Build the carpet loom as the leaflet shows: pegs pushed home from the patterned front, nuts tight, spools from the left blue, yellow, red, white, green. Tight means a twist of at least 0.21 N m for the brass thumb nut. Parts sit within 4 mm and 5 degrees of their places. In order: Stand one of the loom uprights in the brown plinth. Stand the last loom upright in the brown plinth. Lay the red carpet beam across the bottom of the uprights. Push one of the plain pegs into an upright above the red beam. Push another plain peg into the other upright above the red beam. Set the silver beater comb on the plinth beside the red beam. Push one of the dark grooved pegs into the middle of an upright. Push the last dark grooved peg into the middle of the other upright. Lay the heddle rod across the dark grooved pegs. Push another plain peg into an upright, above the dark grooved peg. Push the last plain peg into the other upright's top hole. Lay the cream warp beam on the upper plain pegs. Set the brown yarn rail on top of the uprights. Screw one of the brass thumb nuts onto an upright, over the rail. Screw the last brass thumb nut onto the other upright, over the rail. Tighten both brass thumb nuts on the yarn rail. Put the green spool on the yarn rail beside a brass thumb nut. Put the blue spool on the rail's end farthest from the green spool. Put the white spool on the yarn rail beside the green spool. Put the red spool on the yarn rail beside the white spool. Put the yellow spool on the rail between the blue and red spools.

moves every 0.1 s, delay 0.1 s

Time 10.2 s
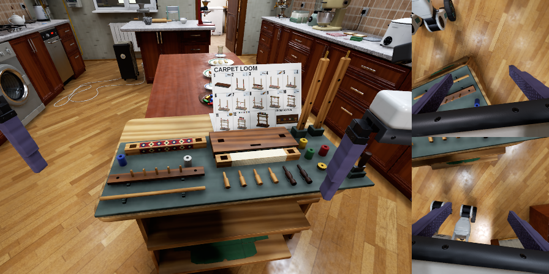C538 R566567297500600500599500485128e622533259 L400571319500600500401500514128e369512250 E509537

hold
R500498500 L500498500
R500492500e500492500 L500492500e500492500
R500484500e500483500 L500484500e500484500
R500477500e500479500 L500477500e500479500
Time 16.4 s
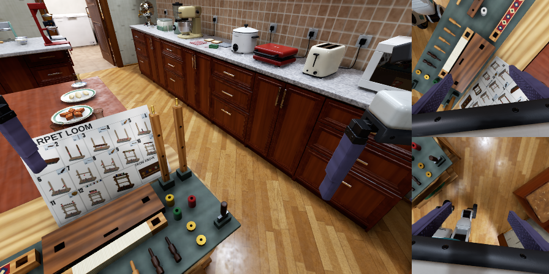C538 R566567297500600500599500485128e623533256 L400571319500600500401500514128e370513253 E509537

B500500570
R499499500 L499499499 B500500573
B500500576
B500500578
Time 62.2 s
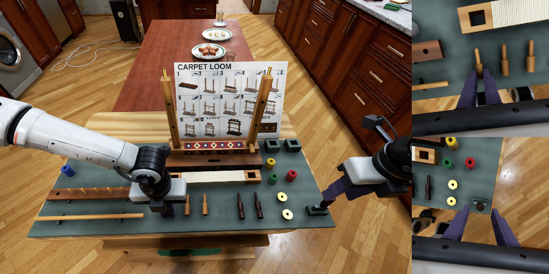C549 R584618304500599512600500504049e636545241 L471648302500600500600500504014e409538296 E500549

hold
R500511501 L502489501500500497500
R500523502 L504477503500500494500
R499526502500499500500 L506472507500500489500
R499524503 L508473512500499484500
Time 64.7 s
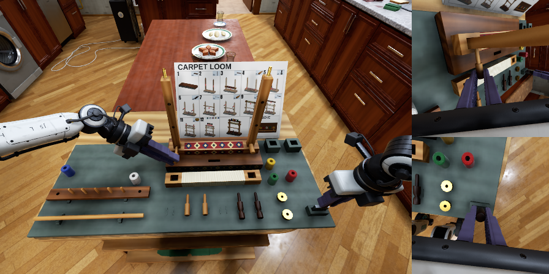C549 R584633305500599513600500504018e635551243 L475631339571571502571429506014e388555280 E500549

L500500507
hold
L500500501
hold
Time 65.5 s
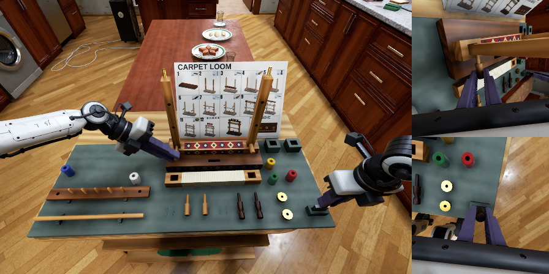C549 R584632305500599512600500504018e635550243 L474631342571571502571429506014e390555281 E500549

R490470506 L500500514
R479472510e493505521 L500500510500500500514
R467476517e486514535 L500500505
R459481522e479519544 L500500502
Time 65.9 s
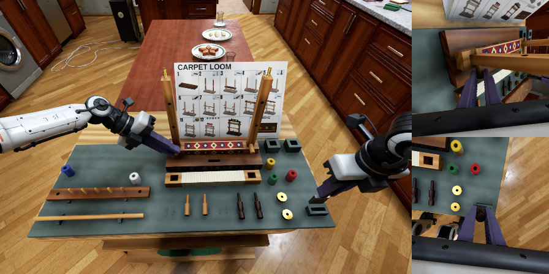C549 R578620309500599513600499504018e634550247 L474631347571571501571429506014e394556284 E500549

R455487525
R454491525500500501500
R454495524
R454498524
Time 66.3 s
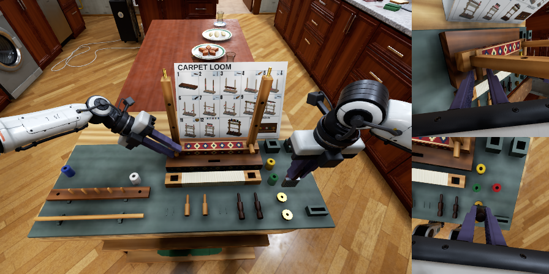C549 R558615319499599512600500504018e622559267 L474632347571571501571429506028e395556284 E500549

R453500525
R453500526 L498499500
R453501526 L492493500501502501500
R453503526 L486487499504505502500
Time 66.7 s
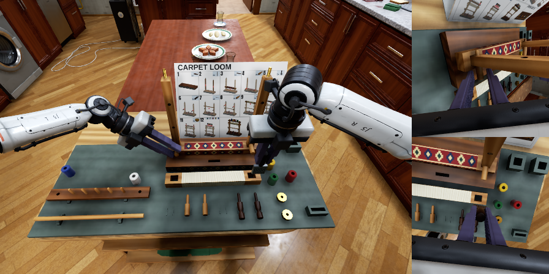C549 R537615330500599512600500504018e604563284 L474631347570571501571430506028e394556284 E500549

R452506524 L485487496511512504500
R453507522 L488491492518520506500
R458508521501499501500 L491493490521524508500
R465509520 L492494487521526508505
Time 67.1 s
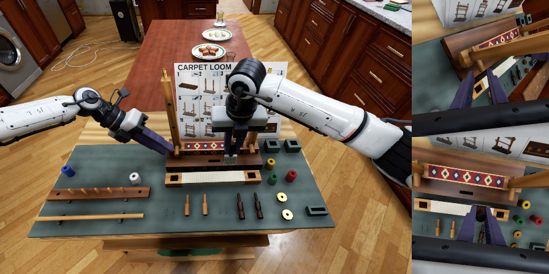C549 R516618340500599511600500504018e583563295 L468626345565576501574437476028e390552282 E500549

R475508515 L495496485520527508500e493488497
R484506510 L496499484519527509504
R493503505 L498501483518527509500
R498501501500500501500 L499502483517528508500
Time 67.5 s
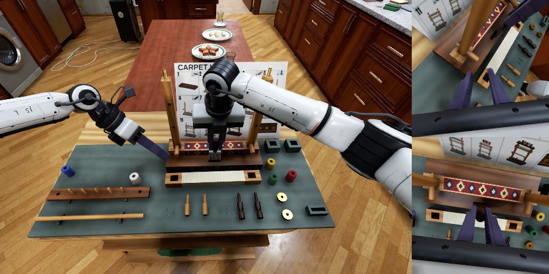C549 R506621346499599512600500505018e570562298 L465625338554584501561462431033e386547280 E500549

L500502483516529508500
L500502482515529508504
L500502482514529508500
L501503482513530508506
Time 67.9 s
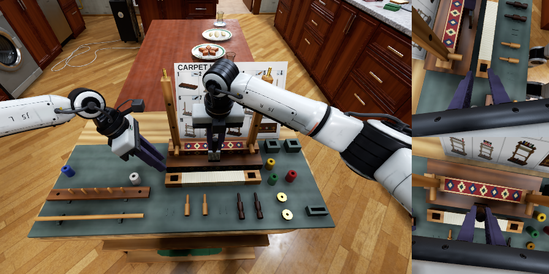C549 R506621346498599512600501505018e570563298 L465626331544590501527488404032e385545279 E500549

L502504483512531508500
L502504483511531509500e505493506
L501503482510531509500e505492506
R500499500 L502503481510531508503e506494506
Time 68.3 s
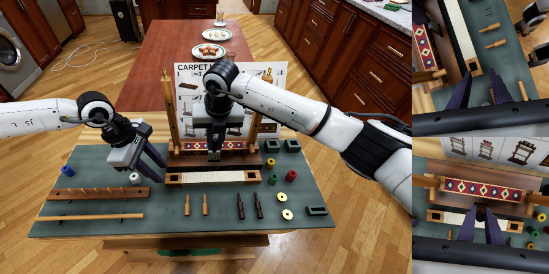C549 R506621346498599512600501505018e570563298 L466627323532595501480507402038e386543280 E500549

L502504481509532508500
L501503482507532508500
L501502483506532508500
L502502483506532508500
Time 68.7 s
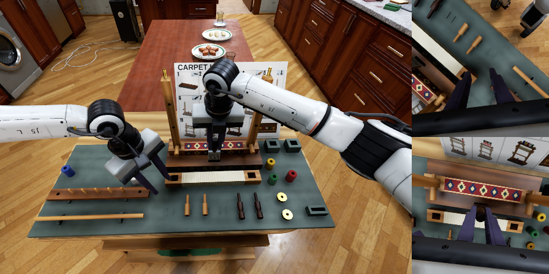C549 R506621346498599512600501505018e570562298 L467629315520598500435514426041e388541283 E500549

L501503482504533509500
L501502483503532509500
L501501485502530507500e513492510
L500501486501527506500
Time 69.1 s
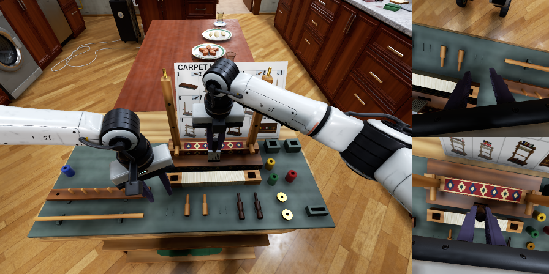C549 R506621346498599512600501505018e570562298 L468629308507600500406507467041e393539287 E500549

L499501489501521505500
L499500493500514504500
L499500496500507502500
L500500498
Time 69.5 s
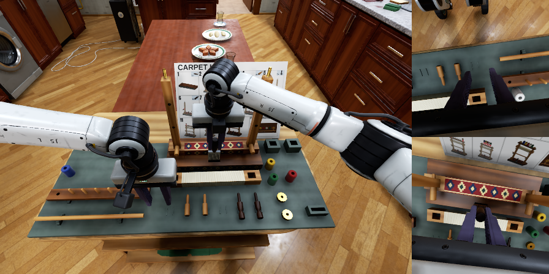C549 R506621346498599512600501505018e570562298 L467630303500600500400500495041e397537290 E500549

hold
hold
R501504501501500500500
R502509502502500500500
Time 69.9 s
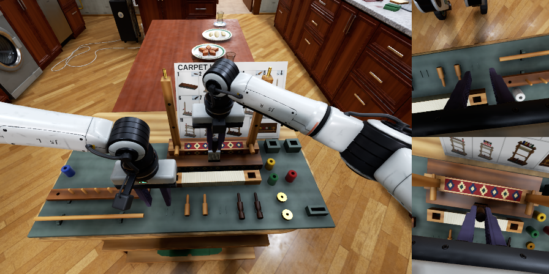C549 R506621346498599512600501505018e570562298 L467630303500600500400500496041e397537290 E500549

R502510502502500500500
R501509501
R500508500
R500507500e498507498
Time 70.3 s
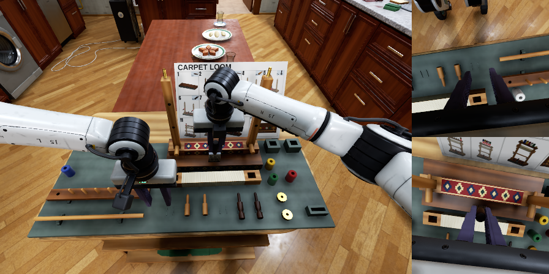C549 R506625346498599514600501505018e571564297 L467630303500600500400500496041e397537290 E500549

R500504500
R500501500
hold
hold
R500506500
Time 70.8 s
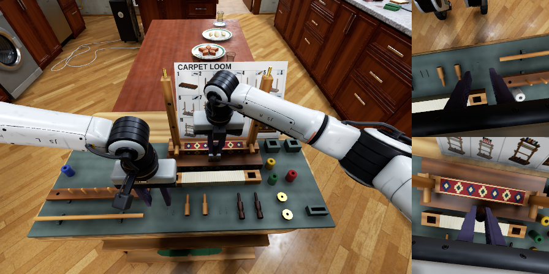C549 R506626346498599514600501505018e571566296 L467629303500600500400500496041e397537290 E500549

R500512500
R500513500
R499509500500500499519
R499504500
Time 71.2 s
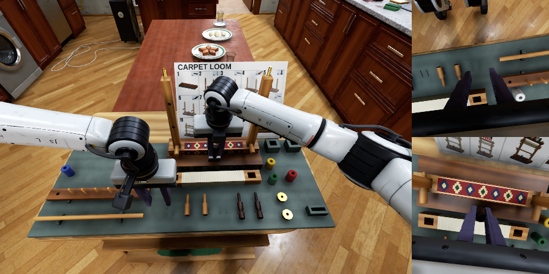C549 R506631346498599514600501505018e570567296 L467629303500600500400500496041e397537290 E500549

hold
R500502500
R500499500
R500487498
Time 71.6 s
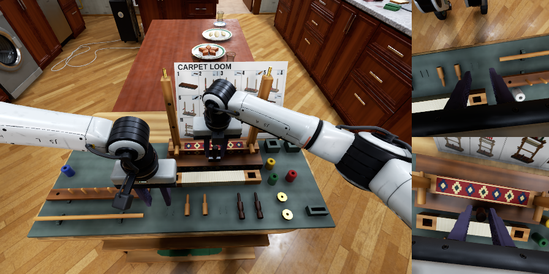C549 R506632346499599514600500505037e570568296 L467629303500600500400500496041e397537290 E500549

R501475496500501501500
R502472495500504501500
R503474494499509501500
R508477490498519502500
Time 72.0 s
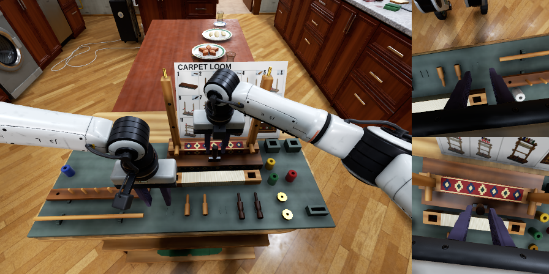C549 R507623345499599514600501502037e572565297 L467629303500600500400500496041e397537290 E500549

R515482485498529503500
R520489481498532504500
R523495480498533504504e524505491
R525500480498533503500e528498492
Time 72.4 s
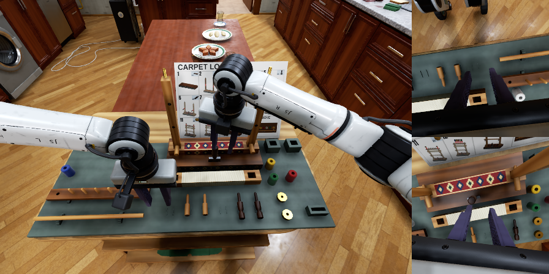C549 R513615339499599513593505465037e578565296 L467629303500600500400500496041e397537290 E500549

R525502479498533503500e529497491
R525504479498533503500
R525506479498533503500e526505485
R525507478498533503500e527505483
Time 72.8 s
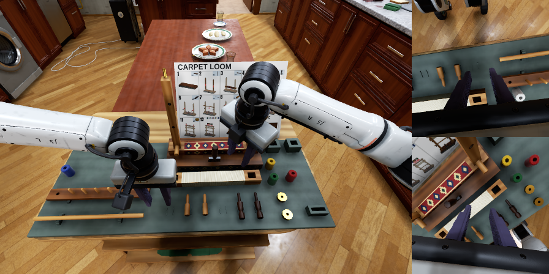C549 R524615330500599511564508424041e590565291 L467629303500600500400500496041e397537290 E500549

R525507478497533503500
R525508479497533503500
R525508480498533502500 L502500500
R526509480498533502500 L513502500
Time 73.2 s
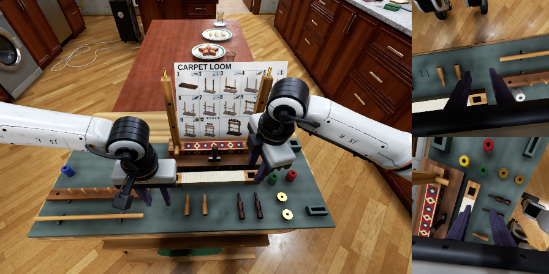C549 R535619320499600508518508402041e602568283 L467630303501600500400501496041e397537290 E500549

R526509479498533502500 L526503500
R526509479498533502500 L537503501
R526509479498533501500 L545503502
R527510479498533501500 L548503500500500500500
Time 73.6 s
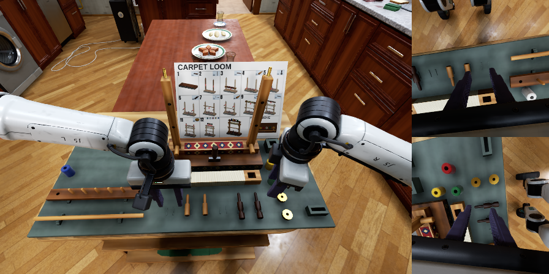C549 R547623311500600506467505406041e612570272 L478631303500600500400500496041e407539295 E500549

R527509479498533501500 L549502499
R526508480498533501500 L549502499
R526508480498533501500 L548504499e546506506
R526507480498533500500 L548506500e547505503
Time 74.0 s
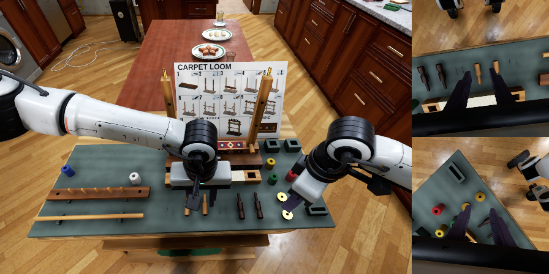C549 R559627302500600503425502434041e622569259 L499632303500600500400500496041e428542301 E500549

R525507480498532500500 L547509500
R522506482499529500500 L541511500
R519504485499525500500 L533511501
R514502489499518500500 L523510501
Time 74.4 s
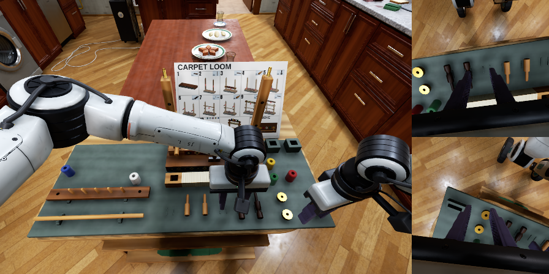C549 R570630293500600501403501476041e629563247 L519636303499600499400499496041e448546301 E500549

R509501493499511500500 L514508501
R504501496499506500500 L507505500
R501500499500502500500
hold
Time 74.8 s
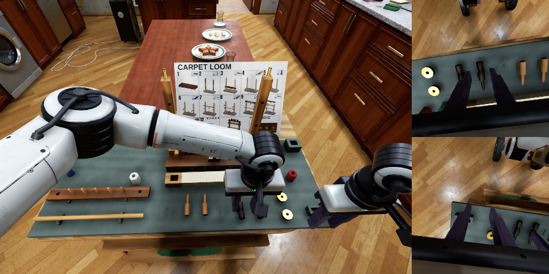C549 R574630290500600499400500496041e632559243 L527639304500600500400500496041e455549300 E500549

R500500500
L500501501
L500507501
L500514500
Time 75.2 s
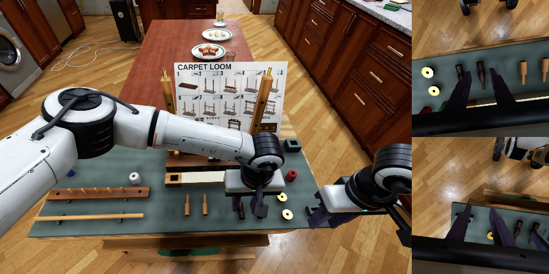C549 R574630290500600500400500496041e632559243 L527640304500600500400500496041e455549300 E500549

L500517500
L500516500
L500513500
L500509500
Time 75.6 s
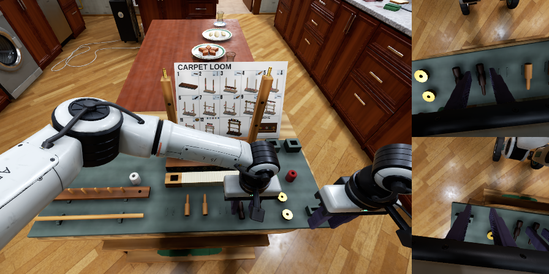C549 R574630290500600500400500496041e632559243 L527647304500600500400500496041e456553299 E500549

L500505500
hold
hold
L500500500500500500467
hold
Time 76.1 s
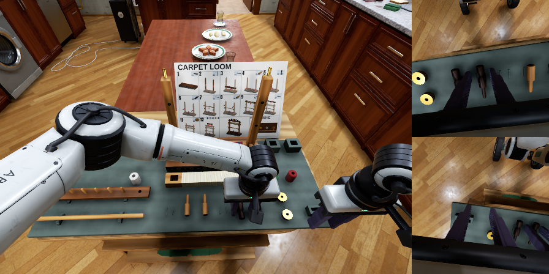C549 R574630290500600500400500496041e632559243 L527649304500600500400500496041e457554298 E500549

hold
hold
hold
hold
hold
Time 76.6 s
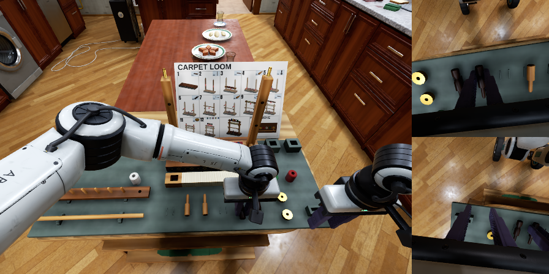C549 R574630290500600500400500496041e632559243 L527649304500600500400500496017e457554298 E500549

hold
L499489501500500499500
L497477502500500496500
L490469505500500492500
L482466509500499488500
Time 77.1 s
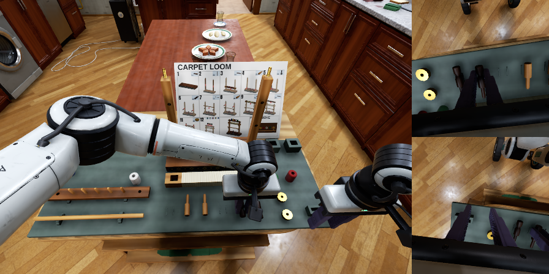C549 R574630290500600500400500496041e632559243 L526644304503600500400503496017e453552299 E500549

L474467513499499486500
L469470516499500486500
L466474519500500486500
L464477520500500486500
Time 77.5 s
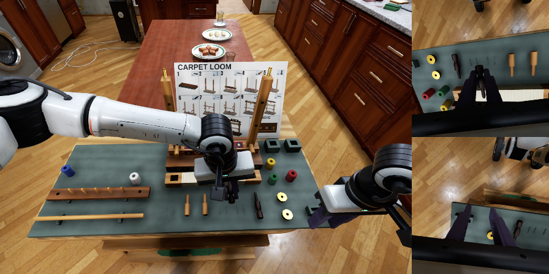C549 R574630290500600500400500496041e633559243 L516629310523597501403523495017e428545301 E500549

L463480519499500486500
L463482519499500486500
L463483521500500486500
L463483523500500487500
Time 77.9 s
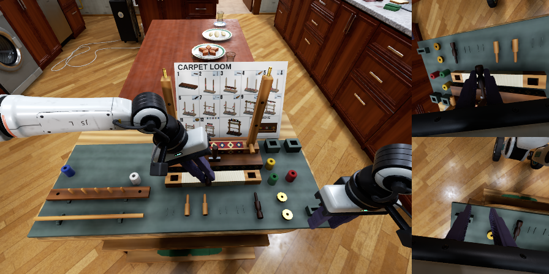C549 R574630290500600500400500496041e633559243 L499620318544590501410544495017e401545291 E500549

L464484525500500487500
L466484526500500486500
L472486524500500488500
L479489521500500490500
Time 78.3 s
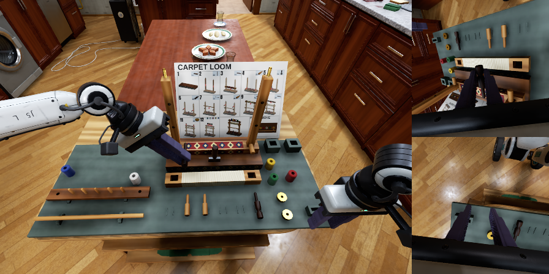C549 R574630290500600500400500496041e632559243 L483612329562579501422562495017e385548279 E500549

L486492516500500493500
L490494511501500496500
L495496506501500498500
hold
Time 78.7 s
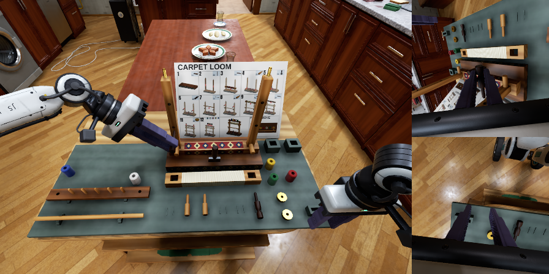C549 R574630290500600500400500496041e632559243 L476608336570571502429570495017e383551276 E500549

hold
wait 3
L500501500
hold
L500501500
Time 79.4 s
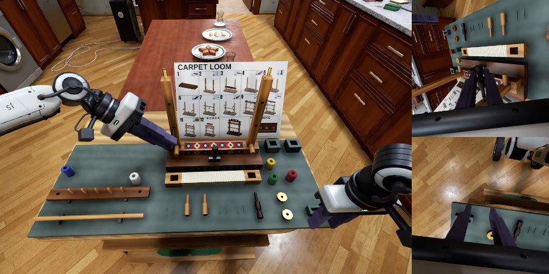C549 R574630290500600500400500496041e632559243 L476608337571570502430571495017e383551275 E500549

hold
hold
R489502505 L500500503500499500500
R476504511 L499500507
R465504516 L499500509
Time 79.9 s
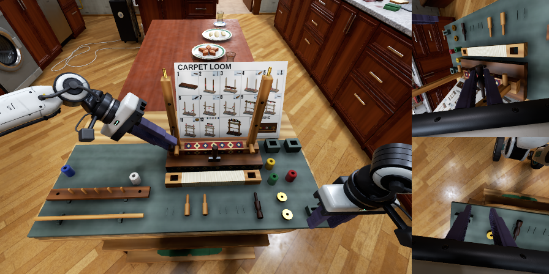C549 R572631291500600500400500496041e631561244 L476608337571570502430571495017e383551276 E500549

R459503518 L499500509501500500500
R456503518 L499500508
R458505518 L499501506
R464508516 L500501504
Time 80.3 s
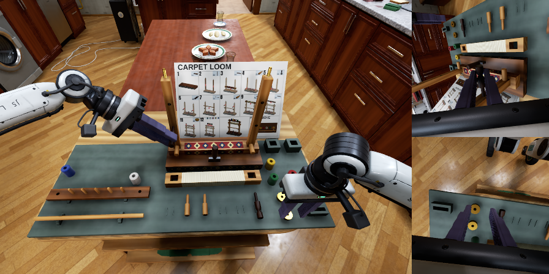C549 R555632298500600499400500496041e618576259 L475608341571570503430571495017e385551277 E500549

R471511513 L500500501
R480511509
R487509505
R494505503
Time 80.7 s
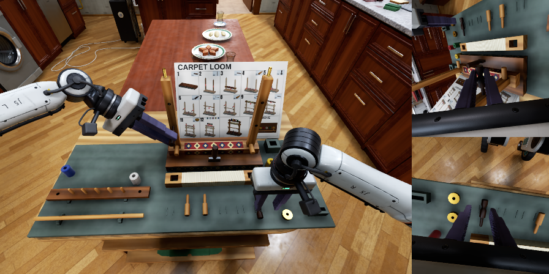C549 R542637303501600499400501496041e606583267 L475608342571570503430571495017e385551278 E500549

hold
hold
hold
R500509499 L500500508
